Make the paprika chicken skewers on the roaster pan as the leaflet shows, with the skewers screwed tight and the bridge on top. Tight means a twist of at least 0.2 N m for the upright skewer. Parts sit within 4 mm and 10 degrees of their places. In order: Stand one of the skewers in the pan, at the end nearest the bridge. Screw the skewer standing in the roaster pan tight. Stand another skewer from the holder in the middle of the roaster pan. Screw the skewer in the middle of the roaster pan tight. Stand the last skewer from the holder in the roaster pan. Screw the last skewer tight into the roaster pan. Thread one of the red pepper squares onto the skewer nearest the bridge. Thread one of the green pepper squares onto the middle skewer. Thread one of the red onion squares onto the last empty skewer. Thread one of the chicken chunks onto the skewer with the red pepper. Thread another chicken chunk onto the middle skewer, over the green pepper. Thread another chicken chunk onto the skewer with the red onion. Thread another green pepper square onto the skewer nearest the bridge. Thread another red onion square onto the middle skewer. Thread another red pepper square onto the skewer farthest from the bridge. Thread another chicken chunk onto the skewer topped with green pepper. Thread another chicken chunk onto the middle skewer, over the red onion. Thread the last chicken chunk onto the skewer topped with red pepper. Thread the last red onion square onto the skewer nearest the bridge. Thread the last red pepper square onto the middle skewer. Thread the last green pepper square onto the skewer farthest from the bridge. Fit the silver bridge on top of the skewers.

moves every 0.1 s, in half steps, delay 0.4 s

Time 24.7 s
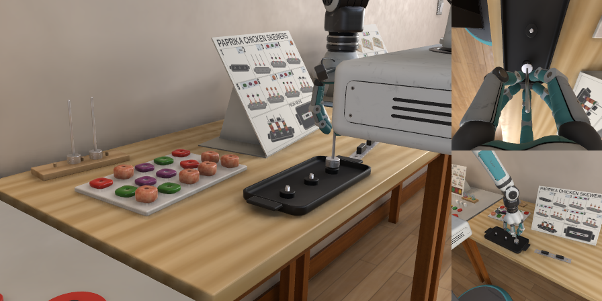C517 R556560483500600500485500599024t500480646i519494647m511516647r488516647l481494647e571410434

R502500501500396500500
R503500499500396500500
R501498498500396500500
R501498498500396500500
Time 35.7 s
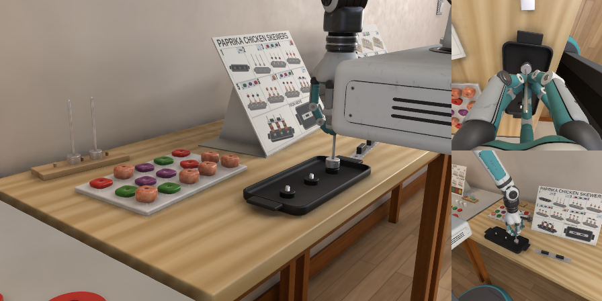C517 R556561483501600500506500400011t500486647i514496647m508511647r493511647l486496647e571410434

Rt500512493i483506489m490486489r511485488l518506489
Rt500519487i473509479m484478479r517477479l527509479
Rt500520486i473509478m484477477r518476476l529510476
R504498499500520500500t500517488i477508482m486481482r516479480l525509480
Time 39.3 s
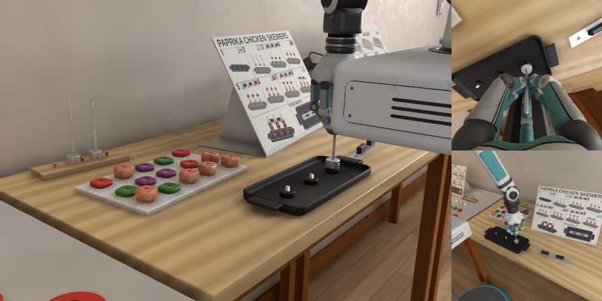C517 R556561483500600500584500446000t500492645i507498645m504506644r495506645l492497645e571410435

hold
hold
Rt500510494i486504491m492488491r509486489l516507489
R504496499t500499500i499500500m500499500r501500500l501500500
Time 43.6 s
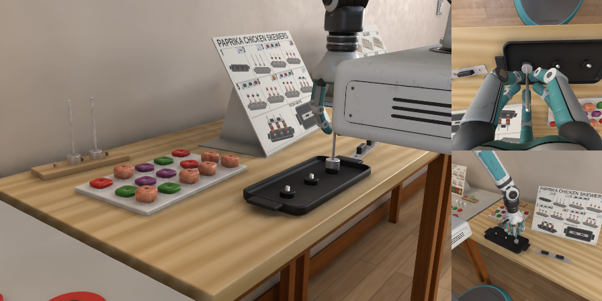C517 R556560483500600500400500499024t500480647i519494647m511516646r488516646l481494646e571410434

R503500499500396500500
R500500500500396500500
R500498500500396500500r500501500l499500500
R500498500500422500500t500504500i496501500m498498500r502498500l503501500
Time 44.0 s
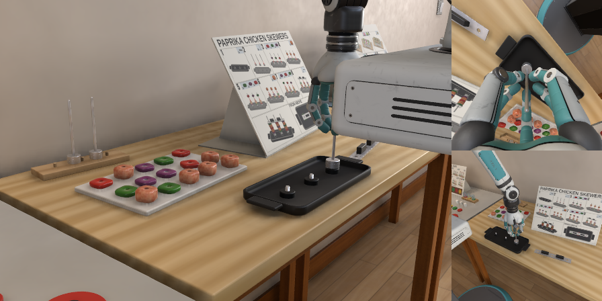C517 R556560483500600500429500429024t500480647i519494647m511516646r488516646l481494646e571410434

R503500499500464500500t500507500i495502500m496495500r504495500l506502500
Rt500505500m495492500r506492500l509503500
Rt500505500i495502500m497496500r503496500l504501500
Rt500505500i495502500m497496500r503496500l505501500
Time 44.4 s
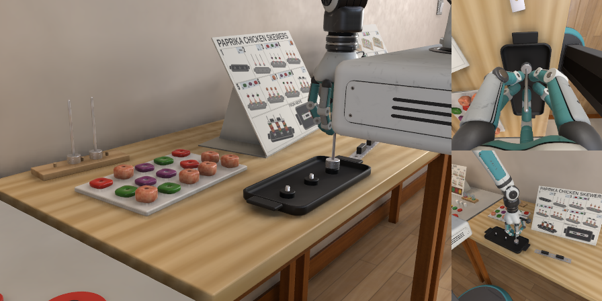C517 R556560483500600500497500400024t500480647i519494647m511516646r488516646l481494646e571410434

Rt500503499i496501498m498497498r502497498l503501498
Rt500509495i488504492m492489493r508489493l512504493
Rt500502500i497501500m499498500r502498500l503501500
Rt500504501i497501501m498497501r500501501l499499501
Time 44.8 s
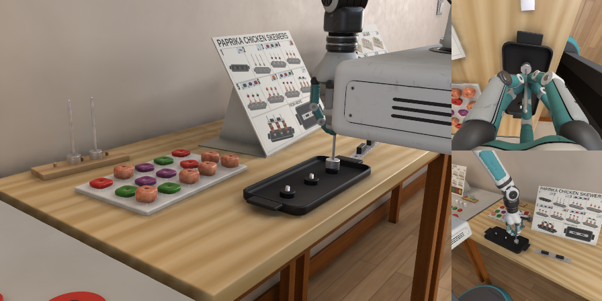C517 R556561483501600500506500400010t500487647i514496647m507510647r492511647l487496646e571410434

Rt500498501m503501501
R503500499499528502500i493502501
R503500499499568502500t500504498i490503500m498496498r502497499l503501499
R502500501500596500500t500514493i483505488m490485490r509488491l515505491
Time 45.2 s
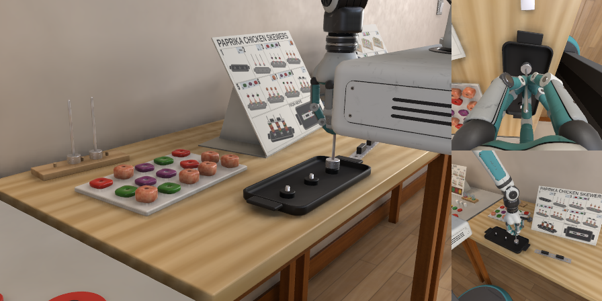C517 R556561483501600500505500400004t500490646i511497647m505509646r494508646l490497646e571410434

R500500500500604500500t500522487i473509475m483476480r516478481l526508481
R500498500500604500500t500502500i496501499m501499500r501500500l499499500
R502496501500604500500t500506496i486504494m494491493r506490494l510503494
R502498501500604500500t500515489i472509482m486481483r512480484l521506485
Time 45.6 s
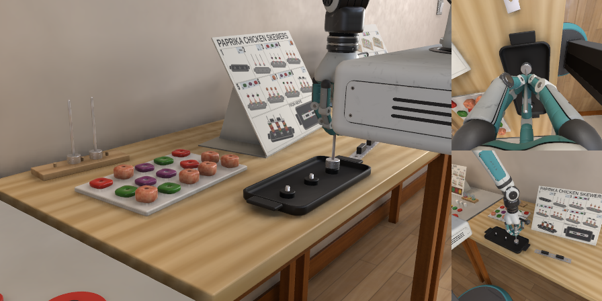C517 R556561483500600499473499404006t500489647i509497651m506509647r493509647l489496647e571410434

R502500501500604500500t500524482i461512467m481472472r517471473l531508475
R502498501500604500500t500522483i463512468m481474473
R502498501500604500500t500521484r515472474l529506476
R502498501500604500500m479475474l529505477
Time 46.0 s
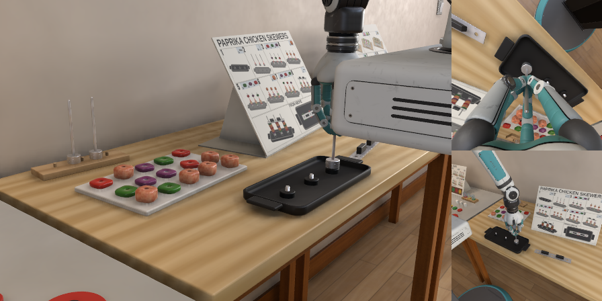C517 R556561483500600500413500450002t500492646i507498650m505508646r496509646l490498646e571410434

R502498501500606500500m480474473r514471474
R502498501500606500500
R504498501502604501500r513471475l528505477
R504498501503604499500t500522484r513472475
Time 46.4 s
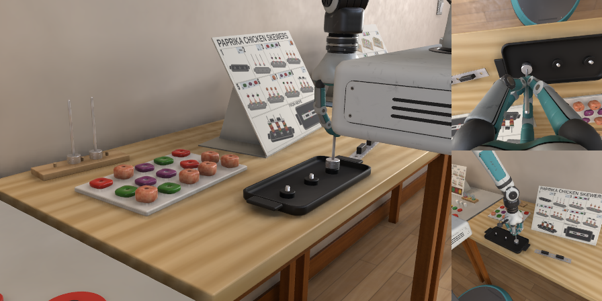C517 R556561483500600499403500525001t500493645i507498650m506506646r497509646l492500645e571410435

R504498501500604500500l527506477
R504498501500604500500
R504498501500604500500
R504498501500604500500r512472475
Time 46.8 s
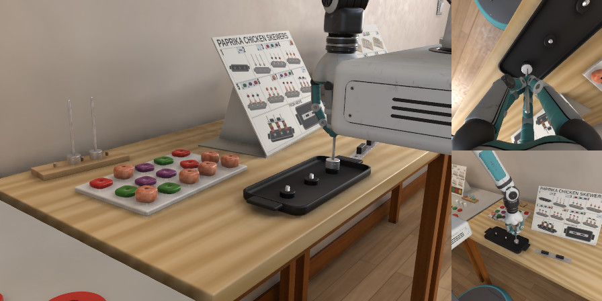C517 R556561483500600500449500586000t500493645i508497650m506506646r498508645l493499644e571410435

R504498499500606500500
R504498499500606500500
R504498499500604500500
R504498499501604498500
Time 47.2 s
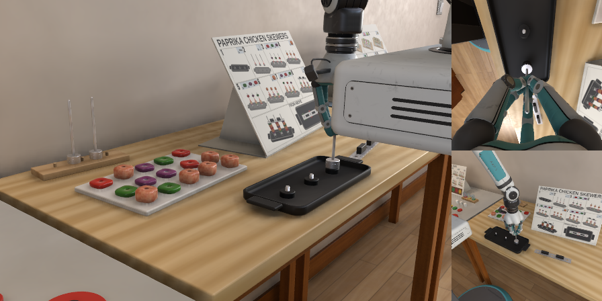C517 R556561483500600500524500597000t500492646i508497650m506506646r498508645l493499644e571410435

R504498499501604498500
R504498499500604500500
R504498499500604500500t500523483r511472476l527506478
R504498499500604500500
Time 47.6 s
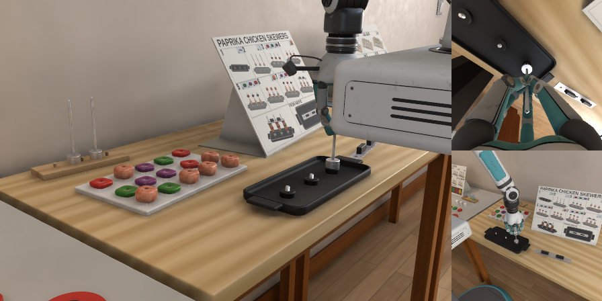C517 R556561483500600500585501552000t500492646i508497650m506506646r497507645l493499645e571410435

R504498499500606500500
R504498499500606500500
R504498499500602500500
R504498499500574500500
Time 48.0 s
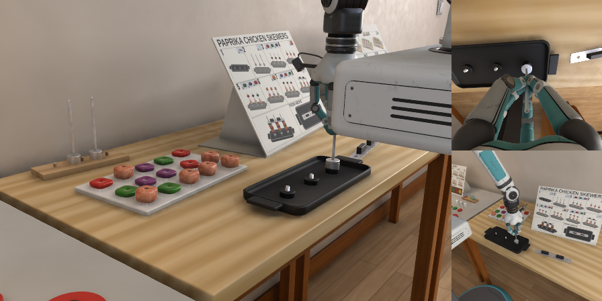C517 R556561483500600500598500478000t500492646i507497650m506506646r497507645l492499645e571410435

R504498499500532500500
Rt501524482r511472476
R504498499500500500500
hold
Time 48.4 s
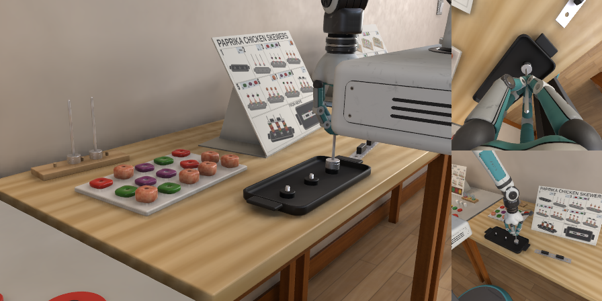C517 R556561483500600500556500417000t500492646i507497650m505506646r497507645l492499645e571410435

Rt501522484i465512472m482476477r513475479l525506481
Rt500510494i483506490m491488491r505488492l512503493
R504496499t500499500i500500499m499500500r500499500l501500500
Ri501500498m500501500r499500500l500500499
Ri501500497r500500499l500500499
Rt500500499m500500499r500500499l500500499
Rt500499499i500500498m501501499r500501499l500500499
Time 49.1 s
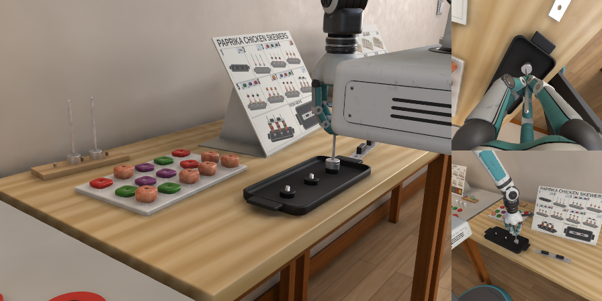C517 R556561483500600500550500413000t500492646i508497650m506506646r496508646l492499645e571410435

Rt500495499i503499498m502504499r498504499l496498499
Rt500491500i508498498m504507500r495507500l491496499
Rt500492501m504507500l488495500
Ri506498499l493497501
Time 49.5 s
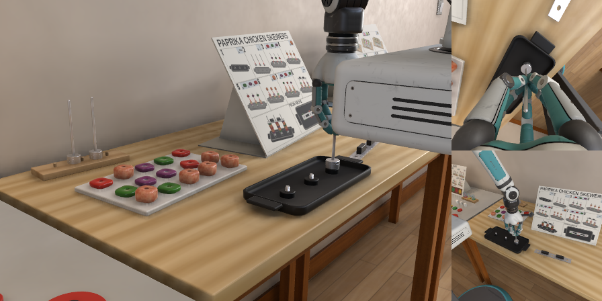C517 R556561483500600500550500413005t500490646i512496649m507508647r494509646l489498646e571410434

Rr498502501l498499502
Rt500499500
hold
R501498498500498500500r499500500
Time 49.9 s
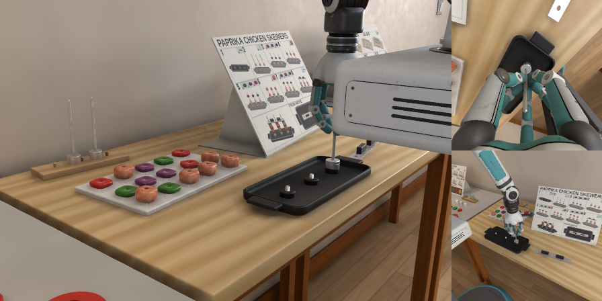C517 R556561483500600500550500414021t500481646i518494647m511514646r490515646l480494645e571410434

R501498498500470500500
R503498499500428500500i499500500
R502498501500402500500
R500498500500396500500
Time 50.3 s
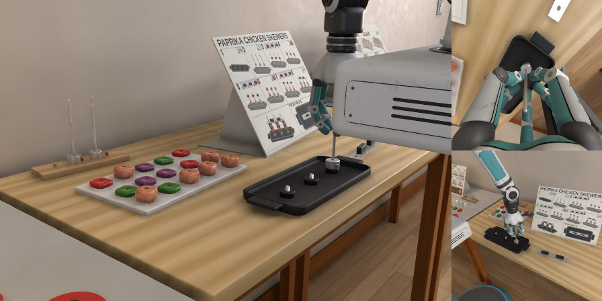C517 R556561483500600500551500414024t500480646i520493646m512516646r489516647l480494647e571410434

R501498498500396500500
R503498499500396500500
R503498499500396500500
R502498501500396500500
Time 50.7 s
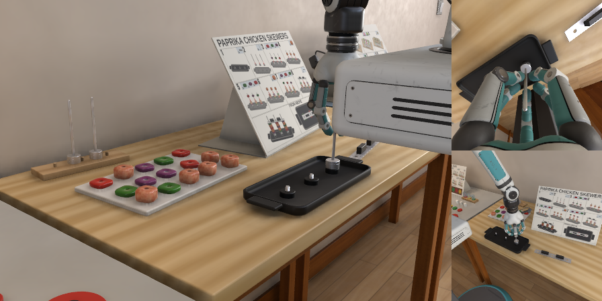C517 R556561483500600500592500461024t500480646i519493647m512516646r488516647l480494647e571410434

R500500500500396500500
R500500500500396500500
R501498498500396500500
R503498499500396500500
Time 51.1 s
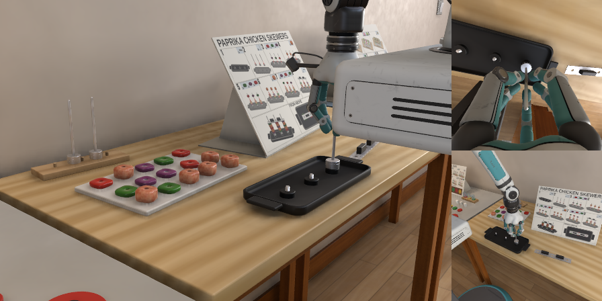C517 R556560483500600500596500527024t500480646i519493646m512516646r488516647l480494647e571410434

R503498499500396500500
R503498499500396500500
R501498498500396500500
R501500498500396500500
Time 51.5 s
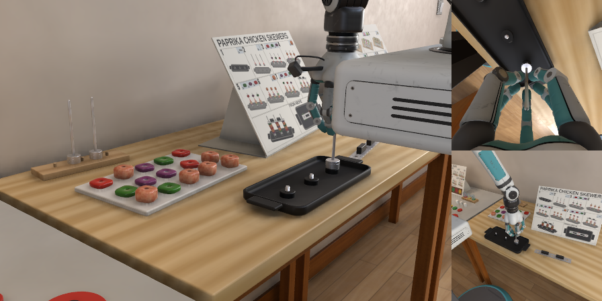C517 R556560483500600500550500587024t500480646i519493646m512516646r488516647l480494647e571410434

R500500500501394498500
R502498501501394498500
R502498501500396500500
R503498499500396500500
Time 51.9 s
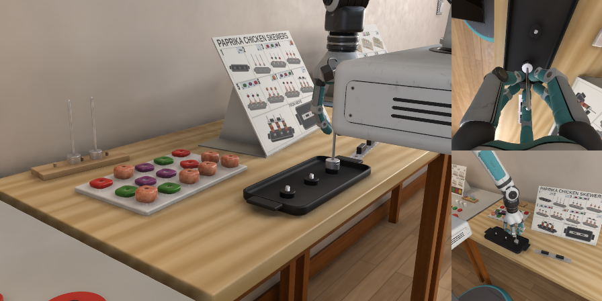C517 R556560483500600500475500597024t500480646i519493646m512516646r488516647l480494647e571410434

R501500498500396500500
R501498498500396500500
R501498498500396500500
R503498499500396500500
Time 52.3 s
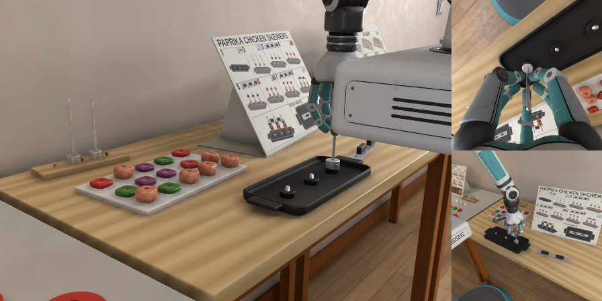C517 R556560483500600500414500551024t500480646i519493646m512516646r488516647l480494647e571410434

R503500499500396500500
R500500500500396500500
R500498500500396500500
R501498498500396500500
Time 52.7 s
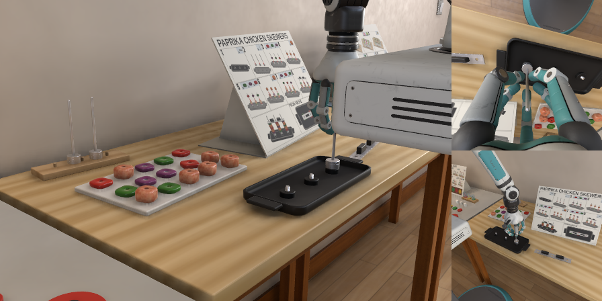C517 R556560483500600500403500476024t500480646i519493646m512516646r488516647l480494647e571410434

R503498499502396501500
R503500499502398501500i499501500r501499500l501500500
R503500499500430500500t500504500i496502500m498497500r503497500l505501500
R501500498500472500500t500507500i493503500m496494500r505494500l508502500
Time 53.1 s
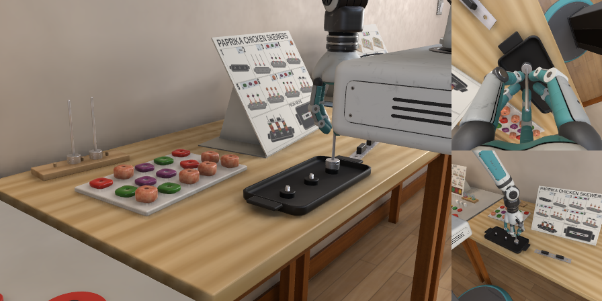C517 R556560483500600499448499415024t500480646i519493646m512516646r488516647l480494647e571410434

Rt500508500i495502500m494492500r503496500l505502500
R500498500500500500500t500505500i495502500m497496500r503495500l506502499
Rm498498500l503501499
Rt500504498i493502496m496495496r504494496l508503496
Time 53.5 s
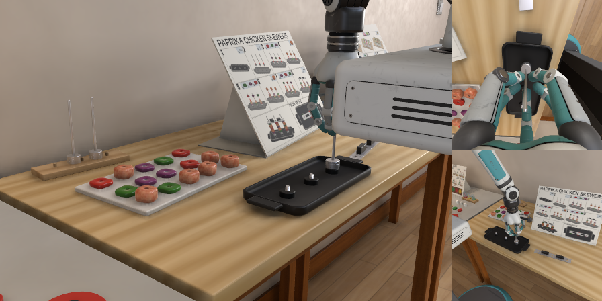C517 R556561483500600500505500400021t500482646i517494647m511515646r489515647l482494647e571410434

R503500499t500501500i498500500m499499500r501499500l501500500
Rt500501500i497501499m499498499r502498499l502501499
Rt500505497i491503495m495493495r506493495l508502495
Rt500501500i499501500m500499500r501499500l501500500
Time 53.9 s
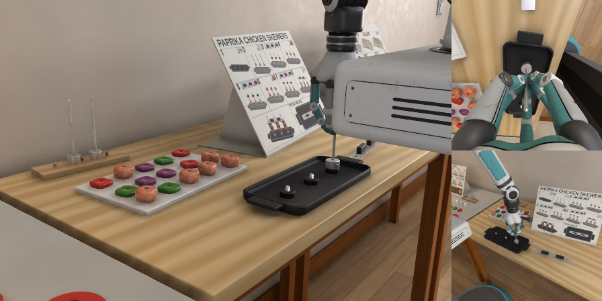C517 R556560483500600500505500400008t500488646i512496647m507510646r493510647l488496646e571410434

Rt500503500i496501500m498497500l499499500
Rt500503501m499497501
Rt500505500i493502501m498496500r500501500
Rt500506500i492502501m496494502
Rt500507496i487504494m494490495r507492495l508502496
R501500498t500514490i478506483m489483485r513484488l518505489
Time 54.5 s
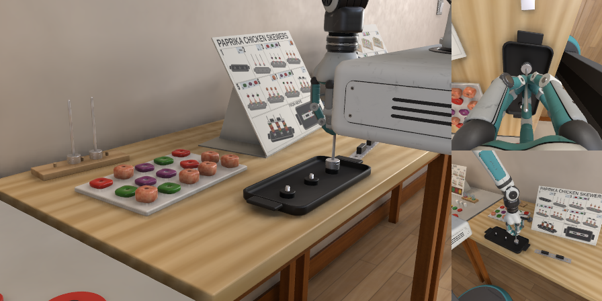C517 R556561483500600500505500400006t500490647i511497648m505509647r493509647l488496646e571410434

Rt500520485i471509474m485476475r517477481l525508483
R503498499500502500500
R503496499500536500500i473507478m486478479
R502496501500578500500i476507481m486479481l521509484
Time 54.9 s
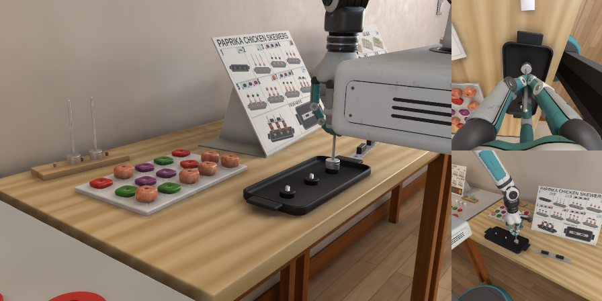C517 R556561483500600500505500400003t500491648i509498651m503508650r493508647l489497646e571410434

R502496501500600500500t500520486i474507479m485477479r516478480l523510482
R502496501502606501500t500519487i475506480m486478480r515478481l522509483
R502496501502608501500t500521485i472508476m484475476r517476477l525510480
R502496501500606500500t500523483i469509473m482473473r519473474l527510477
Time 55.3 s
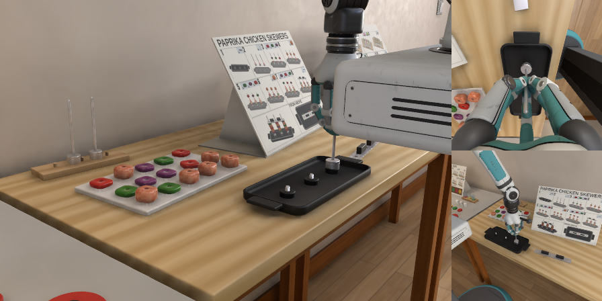C517 R556561483500600499478499403000t500493646i506500647m503507647r495507646l491497645e571410435

R502496501500606500500i469509472
R502496501500608500500
R504496501500608500500i469510472m481474473
R504496501500606500500
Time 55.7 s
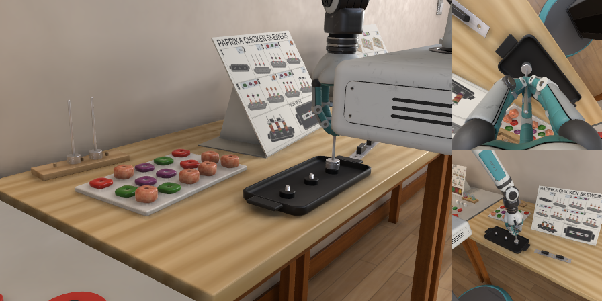C517 R556561483500600500421500439000t500493646i507499647m504507647r495507646l492497645e571410435

R504496501502606501500
R504496501502606501500
R504496501500606500500
R504496501500608500500
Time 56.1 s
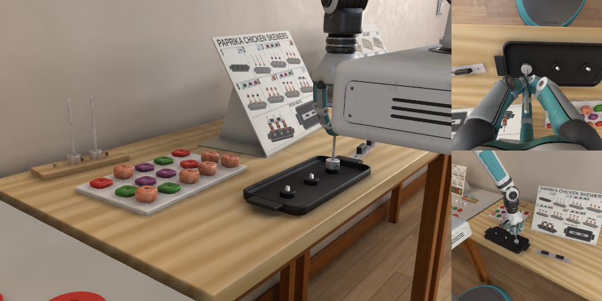C517 R556561483500600499401500514000t500493646i507499647m504507647r495507646l492498644e571410435

R504496501500608500500
R506496502500606500500r518473474l526510479
R506496502500606500500
R506496500502606501500i468511471m480475474l525510479
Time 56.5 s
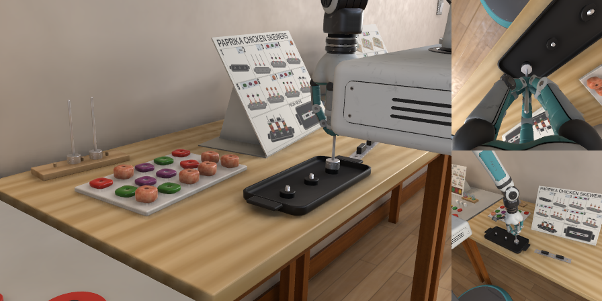C517 R556561483500600500440500580000t500493646i507499647m504507647r495507646l492498644e570410435

R504496499502608501500
R504496499500608500500
R504496501500604500500
R504496499500570500500t501524482i469513471m478476473r515472474l526506479
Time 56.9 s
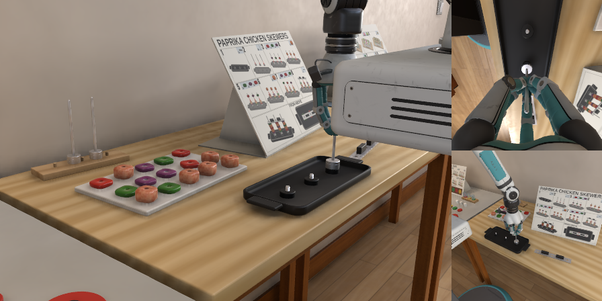C517 R556561483500600500515500599000t500493646i507499647m504507647r495507646l492498644e571410435

R504496499500530500500t501524482i469514470m476477473l527503479
Rt501524482i469515470m476479474r512471474l527501479
hold
Rt501521485i472514475m479481478r512475478l523502483
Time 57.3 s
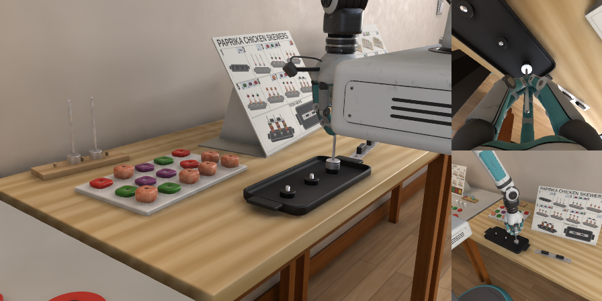C517 R556561483500600500581500559000t500493646i507497647m506505647r499508645l492501644e571410435

Rt500509495i488507492m490492493r505488493l511500494
Rt500499500i500500501m501500500r501500500l500501500
R504496499i501500500r500501500l499500500
Rt500500499m500501499
Rt500500499i500501498r499500499l499500499
Rt500499499i501501498m500501499r499501499l498500499
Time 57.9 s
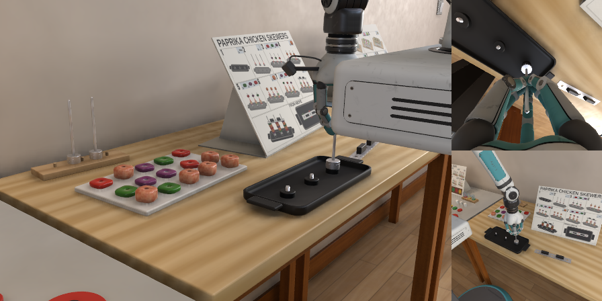C517 R556561483500600500583500556001t500492647i507497647m506506647r498508646l491501645e571410434

Rt500495499i505500499m502505500r496504500l495498500
Rt500490499i509499499m503508499r493506500l491495501
Rt500488500i511498500m504510500r491508501l488493502
Rt500488501i512497500m506510500r491509501l487493502
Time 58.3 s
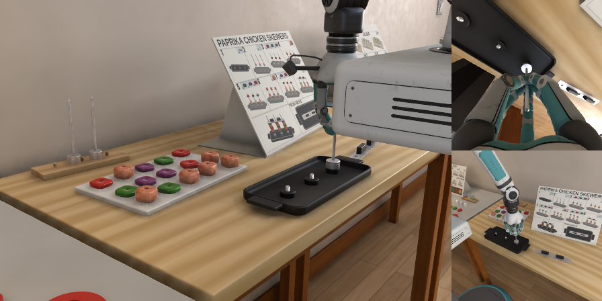C517 R556561483500600500583500556006t500489647i510495648m509507647r497510646l490500645e571410434

Rt500489500i512497500m507510500r491510500l487494501
Ri509497500m505508500r494507500
Rt500496500i506498500r496504500l495498500
Rl499499500
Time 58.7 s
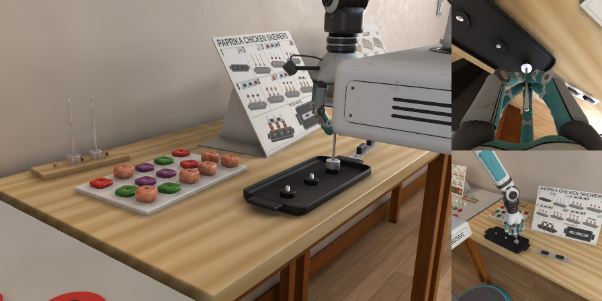C517 R556561483500600500583500556024t500479646i518494647m512515647r490517646l480495646e571410434

Rl501500500
hold
hold
R502496501500496500500
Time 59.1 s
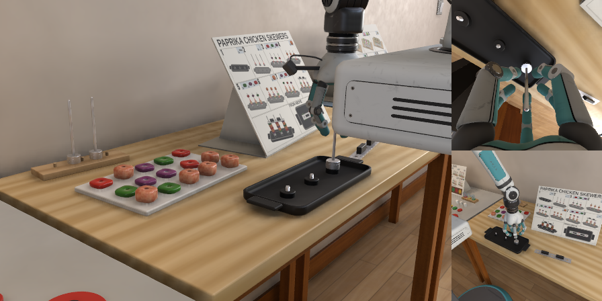C517 R556561483500600500583500556043t500470646i528491647m517524647r483524646l470491646e571410434

R502498501500464500500
R502500501500424500500
R501504498496422501500
R500504500490448498500
R501508503484466496500
R501512504480472497500
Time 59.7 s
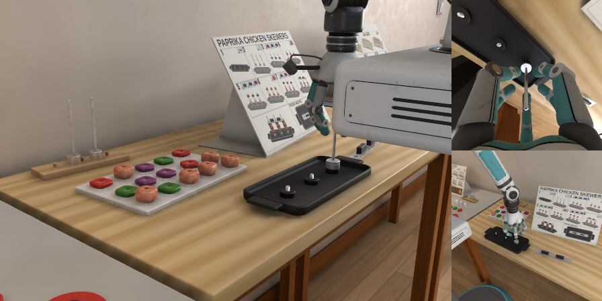C517 R556561483500600500576500565045t500470647i529490647m518525647r482525646l471491646e571410434

R499518502474482495500
R499524504467492492500
R501526504464498489500
R501524504465500490500
